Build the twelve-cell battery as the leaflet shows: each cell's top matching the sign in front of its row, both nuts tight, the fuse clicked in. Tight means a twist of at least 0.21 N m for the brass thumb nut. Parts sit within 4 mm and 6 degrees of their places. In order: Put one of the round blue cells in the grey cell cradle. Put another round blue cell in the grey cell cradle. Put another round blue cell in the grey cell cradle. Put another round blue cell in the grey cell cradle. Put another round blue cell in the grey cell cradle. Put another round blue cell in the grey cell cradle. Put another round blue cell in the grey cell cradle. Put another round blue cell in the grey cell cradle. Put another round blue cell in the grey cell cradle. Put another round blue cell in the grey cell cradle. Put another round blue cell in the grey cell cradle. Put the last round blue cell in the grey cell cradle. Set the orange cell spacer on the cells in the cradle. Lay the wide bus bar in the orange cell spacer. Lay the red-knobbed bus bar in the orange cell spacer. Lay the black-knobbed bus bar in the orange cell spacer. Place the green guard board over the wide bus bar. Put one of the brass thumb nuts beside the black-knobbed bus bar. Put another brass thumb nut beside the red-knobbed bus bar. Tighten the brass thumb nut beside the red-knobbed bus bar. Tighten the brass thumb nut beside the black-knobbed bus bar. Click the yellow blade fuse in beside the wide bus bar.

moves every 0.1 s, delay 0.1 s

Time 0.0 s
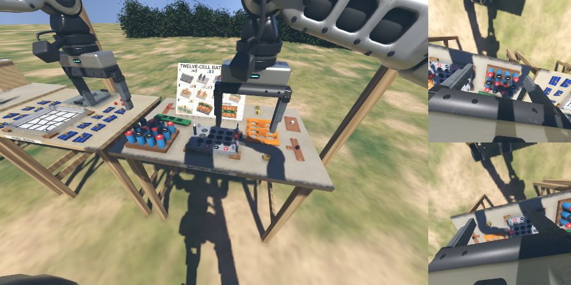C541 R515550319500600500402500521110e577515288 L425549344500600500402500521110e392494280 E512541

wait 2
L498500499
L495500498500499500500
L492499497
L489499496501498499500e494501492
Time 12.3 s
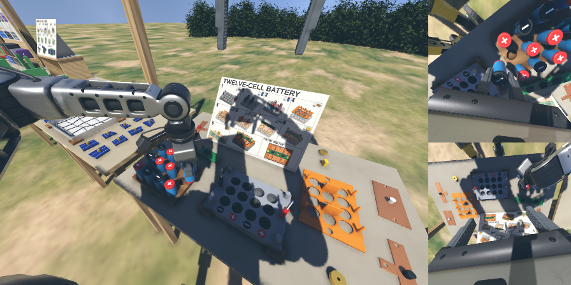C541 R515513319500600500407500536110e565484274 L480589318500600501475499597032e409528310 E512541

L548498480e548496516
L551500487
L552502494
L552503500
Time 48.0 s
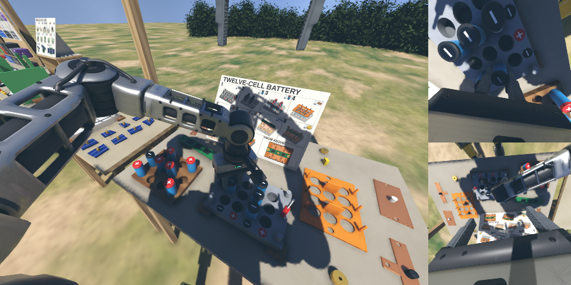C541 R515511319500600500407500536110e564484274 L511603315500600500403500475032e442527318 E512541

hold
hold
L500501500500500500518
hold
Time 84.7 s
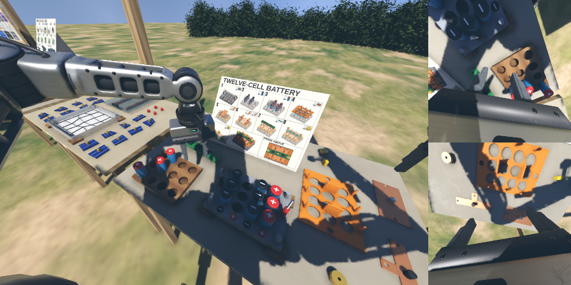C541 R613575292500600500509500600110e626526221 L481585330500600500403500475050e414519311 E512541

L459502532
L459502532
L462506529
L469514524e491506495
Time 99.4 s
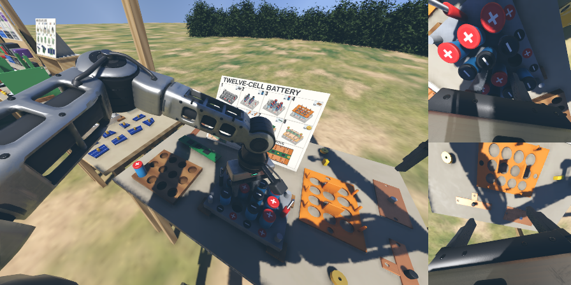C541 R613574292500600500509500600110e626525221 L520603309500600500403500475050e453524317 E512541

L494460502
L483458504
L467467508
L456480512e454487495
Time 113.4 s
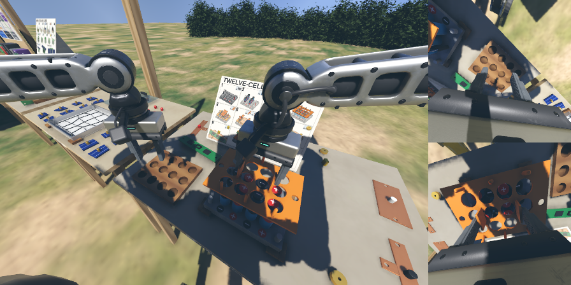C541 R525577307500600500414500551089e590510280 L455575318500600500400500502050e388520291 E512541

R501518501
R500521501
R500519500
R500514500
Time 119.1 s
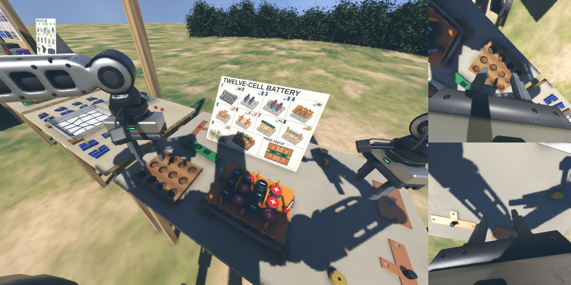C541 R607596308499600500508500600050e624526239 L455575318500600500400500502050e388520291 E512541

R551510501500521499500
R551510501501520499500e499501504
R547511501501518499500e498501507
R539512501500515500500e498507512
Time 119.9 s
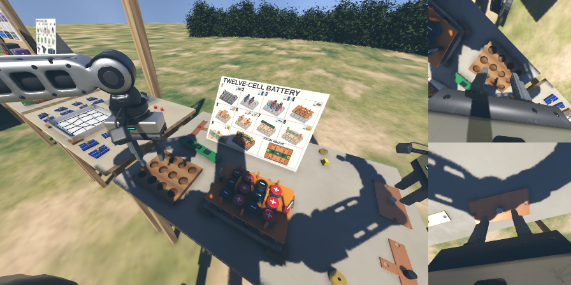C541 R644607308499600500556500583050e623531242 L455575318500600500400500502050e388520291 E512541

hold
hold
hold
R499509500
R499518500
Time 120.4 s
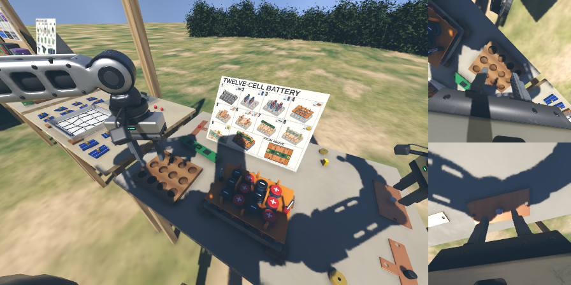C541 R644608308500600501556500583050e623531242 L455575318500600500400500502050e388520291 E512541

R500520500
R500516501
R499509501
hold
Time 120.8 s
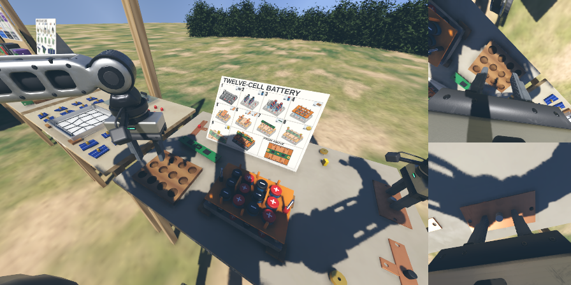C541 R644616308500600500556500583050e623534244 L455575318500600500400500502050e388520291 E512541

hold
R500500499500500500460
R500500499500500500460
R500500500500500500474
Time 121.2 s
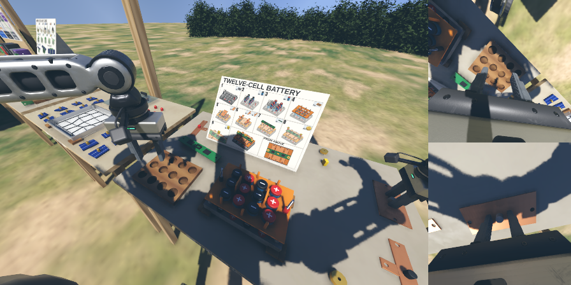C541 R644617308500600501556500583018e623534245 L455575318500600500400500502050e388520291 E512541

hold
R500498500
R499492500
R497483500
R485475501
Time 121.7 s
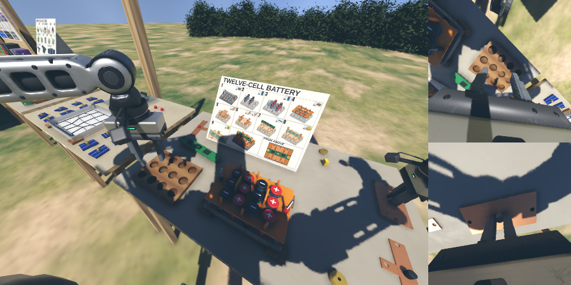C541 R643615308500600500556500583015e623534244 L455575318500600500400500502050e388520291 E512541

R471471500
R459474499
R453480499e501489493
R451483500499499500500e499488499
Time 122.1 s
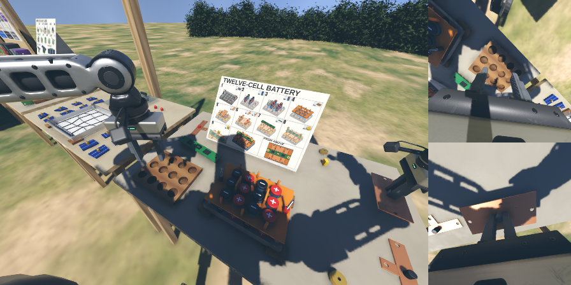C541 R634605308500600501556499583015e624529239 L455575318500600500400500502050e388520291 E512541

R451483499
R451483499
R450483500500499501500
R450483500
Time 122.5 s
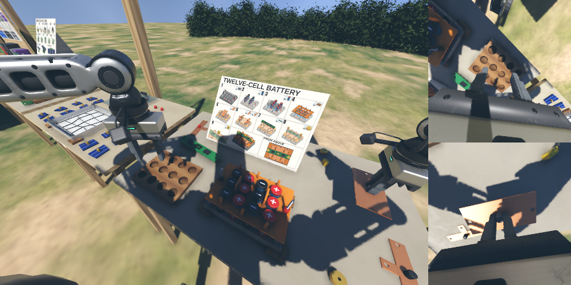C541 R610597308501600500555500584015e624525239 L455575318500600500400500502050e388520291 E512541

R451482499
R451483499500499500500e492487517
R451483499e490485520
R451483500e488485522
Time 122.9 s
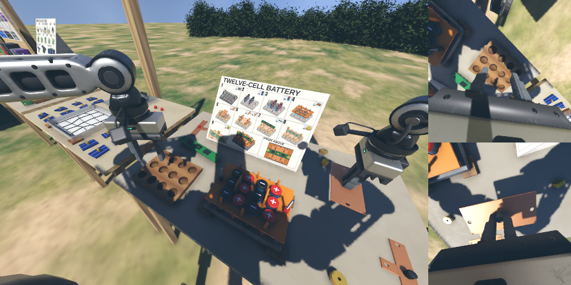C541 R588590308500600500554500584015e621521245 L455575318500600500400500502050e388520291 E512541

R451483499500499501500e485486524
R451483499e483485524
R451483499e480485526
R451483500500499500500e477485527
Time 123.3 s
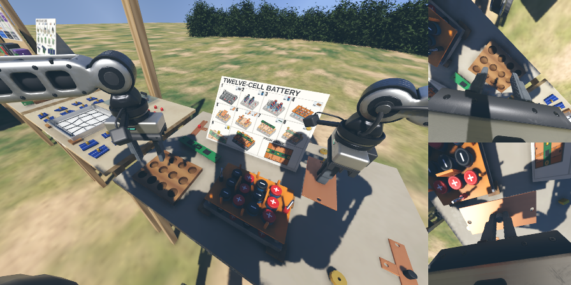C541 R566582307500600500553500585015e615514255 L455575318500600500400500502050e388520291 E512541

R451483500e474483526
R451484499
R451488499500499501500
R452501500
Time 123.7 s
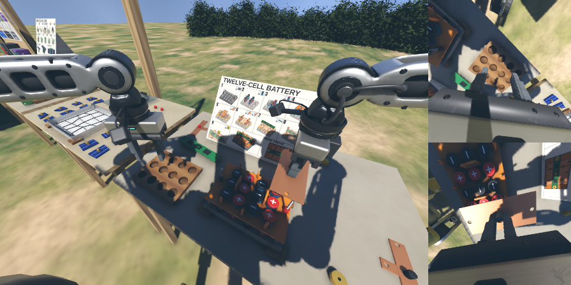C541 R547576307501600500552499585015e603507268 L455575318500600500400500502050e388520291 E512541

R457515500
R471527500
R485534499e486512515
R495528499e492510509
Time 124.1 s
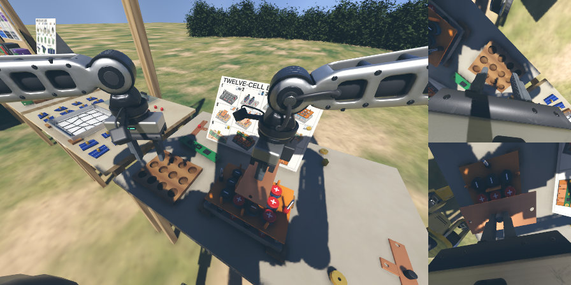C541 R527581307500600500551500586015e591508279 L455575318500600500400500502050e388520291 E512541

R499517500
R500507500
hold
hold
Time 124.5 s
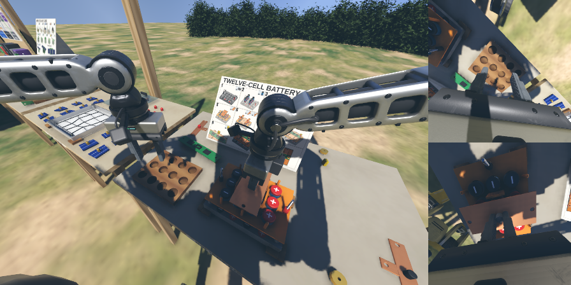C541 R525590307500600500551500586015e588512282 L455575318500600500400500502050e388520291 E512541

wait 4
R500503500500499500500
R501508500
R500511500
R500512500
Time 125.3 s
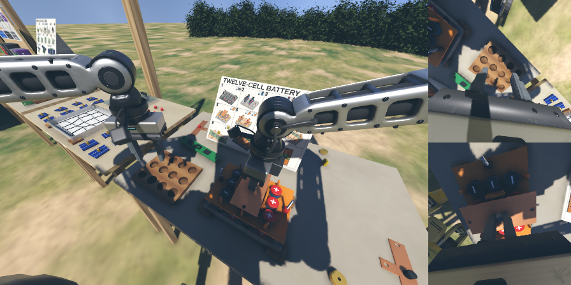C541 R525592307500600500551500586015e588512282 L455575318500600500400500502050e388520291 E512541

R500511500
R500509500
R500505500
hold
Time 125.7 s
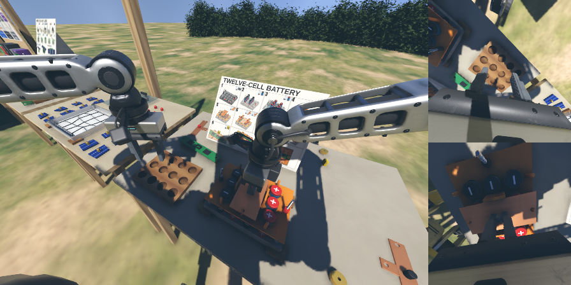C541 R525597307500600500551500586015e588515283 L455575318500600500400500502050e388520291 E512541

hold
R500499500
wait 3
R500500500500500500519
hold
hold
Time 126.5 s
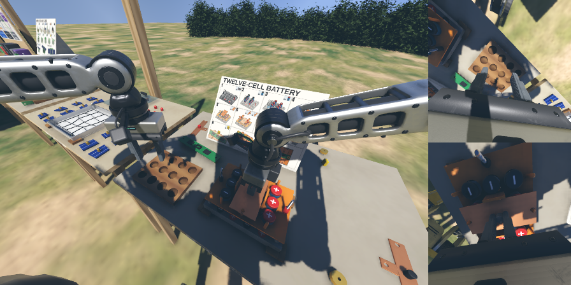C541 R525597307500600500551500586015e588515283 L455575318500600500400500502050e388520291 E512541

hold
R500497500
R500491500
R505484503500502500500
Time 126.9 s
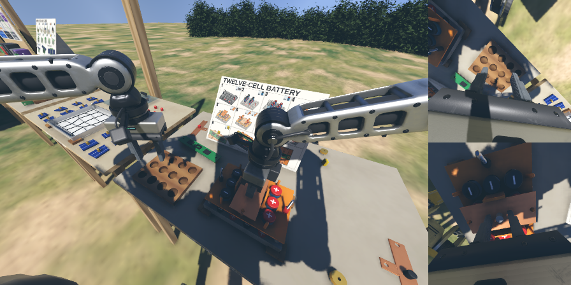C541 R525596307500600500551500586034e588515283 L455575318500600500400500502050e388520291 E512541

R518480508500507500500
R530480514500512500500
R539485519500516500500
R541490521500517500500
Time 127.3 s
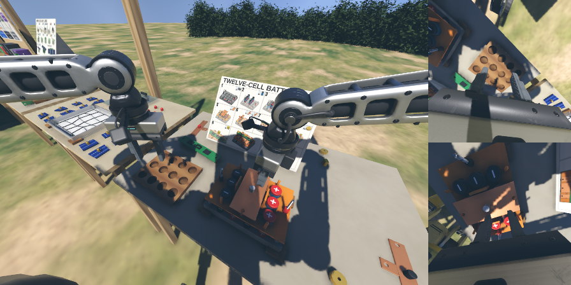C541 R535588312499600500562500579034e594512278 L455575318500600500400500502050e388520291 E512541

R539492519499516499500
R532493515499513499500
R522496511500509500500
R513498506501505500500
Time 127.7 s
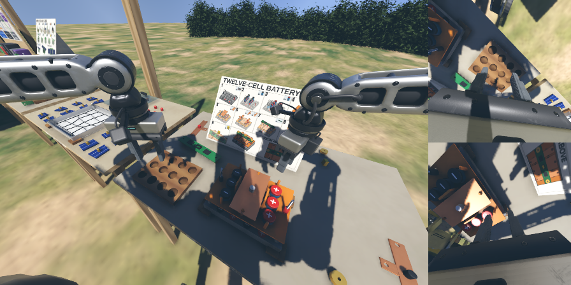C541 R550584319500600500578501563034e601512272 L455575318500600500400500502050e388520291 E512541

R505499502
hold
hold
hold
B501500497
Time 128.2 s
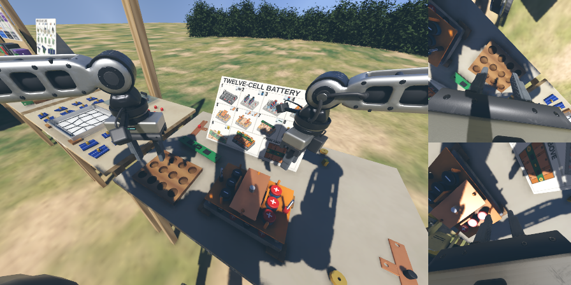C541 R552584320500600500579500561034e603513271 L455575318500600500400500502050e388520291 E512541

B504500487
B509500471
R502501500 L501500501 B514499454
L502500501 B517499442
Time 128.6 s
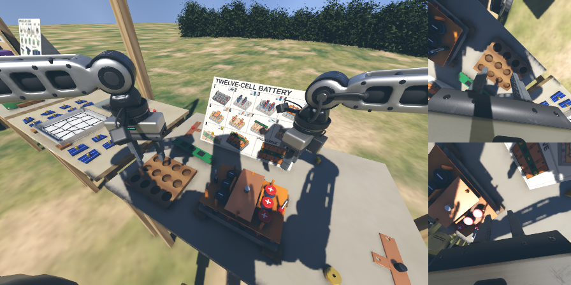C541 R553584320500600501579500561034e602513272 L455575318500600500400500502050e387520289 E512541

R501500500499501500500 B519499437
R500500500 B520499436
R500500500500500500500 B518499441
B515499450
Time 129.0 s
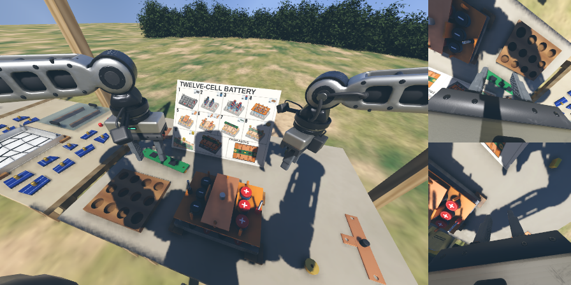C541 R553584320500600500580500560034e601513272 L455575318500600500400500502050e386520288 E512541

B511500464
R499499500 B506500480
hold
R498500500 L498500499
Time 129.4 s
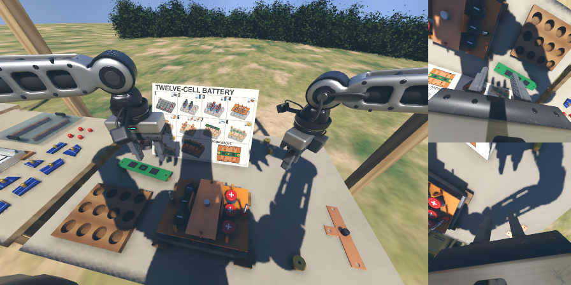C541 R553584320500600500580500560034e603513270 L455575318500600500400500502050e388520291 E512541

hold
hold
hold
hold
hold
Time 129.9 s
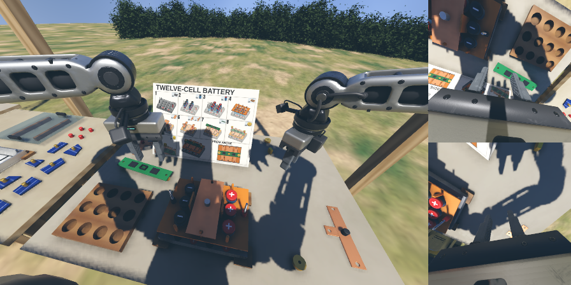C541 R552584320500600500580500560034e602513271 L455575318500600500400500502050e388520291 E512541

E503507
E511523
E518538
E519539
hold
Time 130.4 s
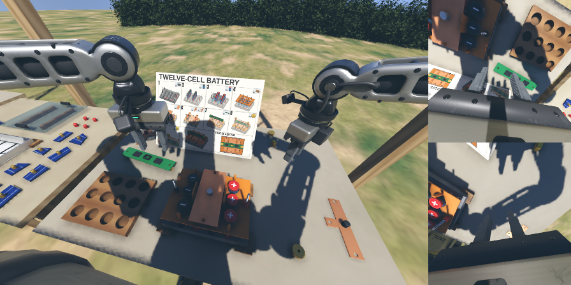C545 R556583319500600500582500558034e604511268 L458574320500600500400500506050e390518296 E514545

hold
hold
hold
hold
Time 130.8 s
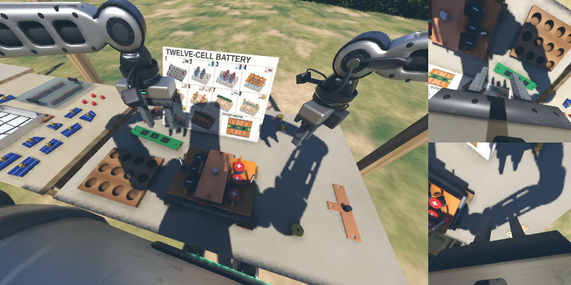C550 R560581317500600500584500554034e605509264 L462572323500600500401500510050e393517301 E516550

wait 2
B499500496
B495500483
B489500465
L501499499 B486501452
R501500498 B485501450
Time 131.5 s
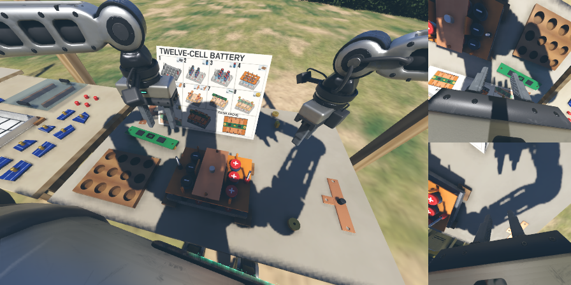C550 R560581317500600500584500554034e606509261 L462572323500600500401500510050e394517302 E517550

B488500458
B493500474
R500500501
R499500502 L499501501
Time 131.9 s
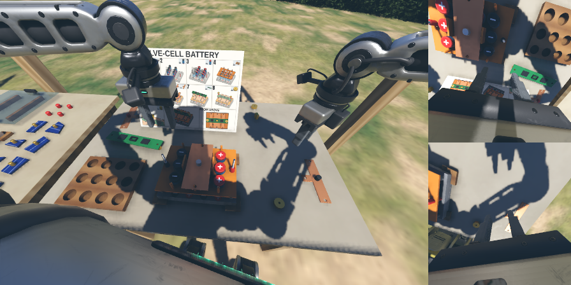C550 R560581317500600500584500554034e606509263 L462572323500600500401500510050e393517302 E516550

hold
hold
hold
L494500505500504500500
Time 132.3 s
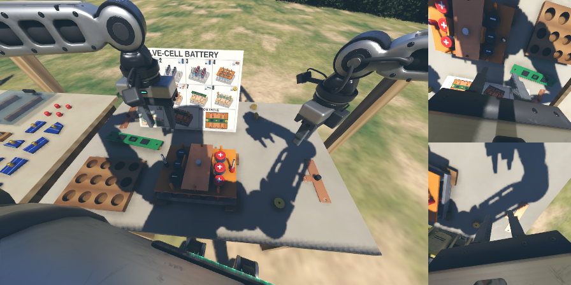C550 R560581317500600500584500554034e605509264 L462572323500600500401500510050e393517301 E516550

L486500512500508500500
L475500521500514500500
L467500530500520500500
L463500534500523500500
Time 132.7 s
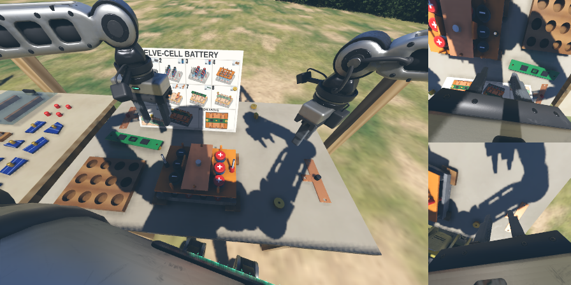C550 R560581317500600500584500554034e605509264 L458572326500600500402500519050e390519299 E516550

L461500534501524500500
L461500535501525500500
L461500535500525501500e498499497
L461500535501525501500
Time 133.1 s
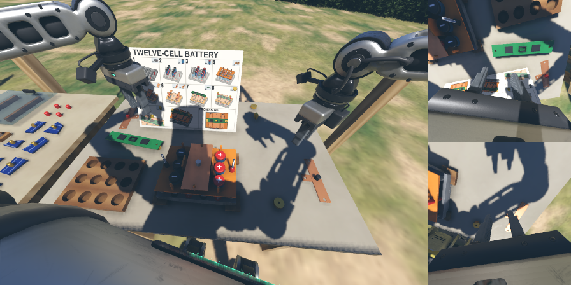C550 R560581317500600500584500554034e606509264 L439572343501600500417501556050e386523294 E516550

L462499535501524501500
L461500535501524501500
L461501536501525500500
L462505535501524500500
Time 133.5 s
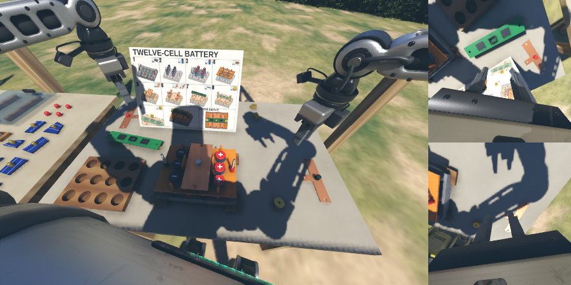C550 R560581317500600500584500554034e606509264 L422572359500600500443500582050e387522296 E516550

L464510534501524501500
L466519532501522501500
L469528530501520501500
L475537524501516501500e520510521
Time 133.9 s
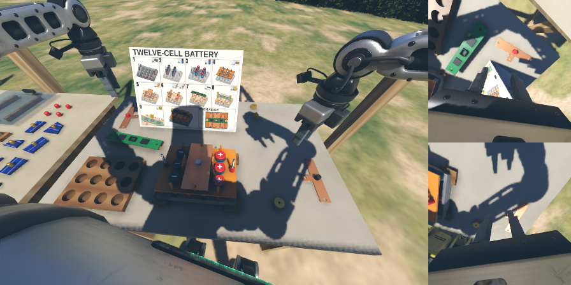C550 R560581317500600500584500554034e605509264 L405577373501600500475500597050e393523302 E516550

L482543518501512501500
L489544512501508501500
L495542507501504500500
L499531503
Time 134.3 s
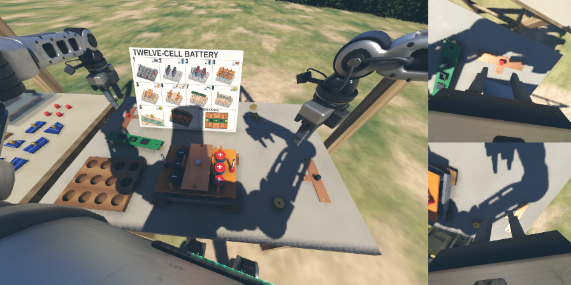C550 R560581317500600500584500554034e605509264 L396595381500600500495500600050e401530310 E516550

L500518501
L500508501
hold
hold
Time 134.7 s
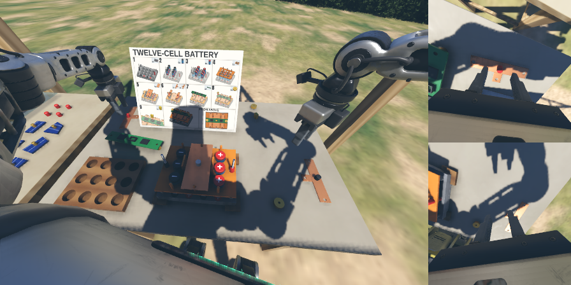C550 R560581317500600500584500554034e605509264 L396604382500600500496500600050e403535311 E516550

hold
hold
L501504500500501500500
L502509500
L502515501500502500500
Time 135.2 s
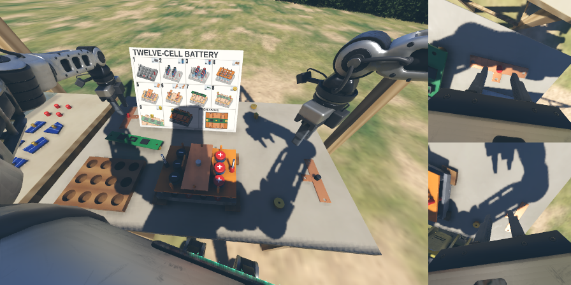C550 R560581317500600500584500554034e605509264 L396605382500600501496499600050e403535312 E516550

L502518501
L501516500
L500510500500500501500
L500504500
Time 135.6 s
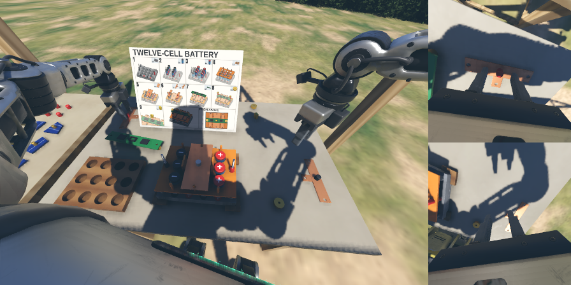C550 R560581317500600500584500554034e605509264 L397612382500600501498500600050e406539313 E516550

L500501500
hold
L500500500500500500460
L500500500500500500460
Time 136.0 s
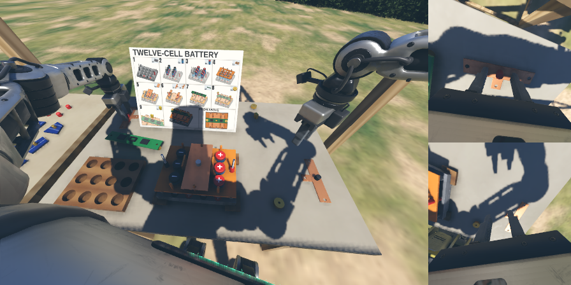C550 R560581317500600500584500554034e605509264 L397613382500600500498500600050e406540313 E516550

L500500500500500500462
hold
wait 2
L500496499
L500488499
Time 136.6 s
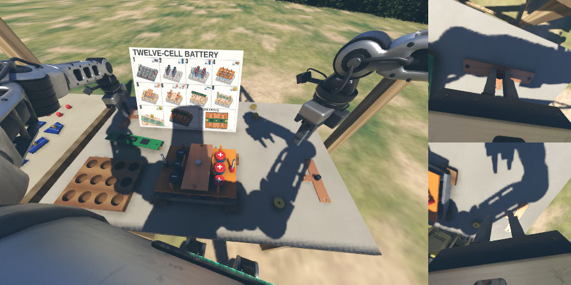C550 R560581317500600500584500554034e605509264 L397613382500600500498500600015e406540313 E516550

L500478493
Re500500500 L501470482500501500500e470477480
L501466473500502499500e465477471
L504464467499502499500e466482466
